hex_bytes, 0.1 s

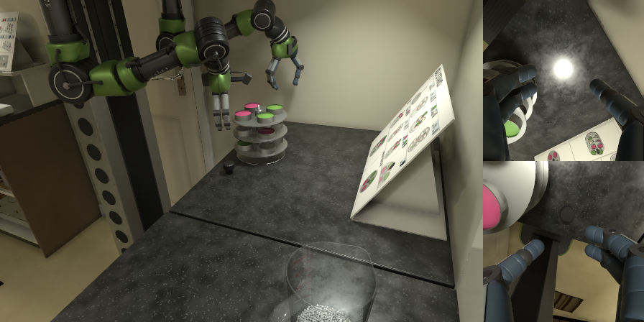R -72 326 843, 1 100 1, -3 1 -100, 46, tips 0 -31 145, 12 32 146, -12 32 146. L 130 308 1113, 0 100 0, 94 0 33, 60, tips 0 39 145, 12 -38 146, -12 -38 147. Base. Camera 1353, -4 48 88, 100 7 0

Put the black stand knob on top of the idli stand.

8027FB8CD800800800998800800800800800800800800800800800800800800800843800800800800800800800800800800800800
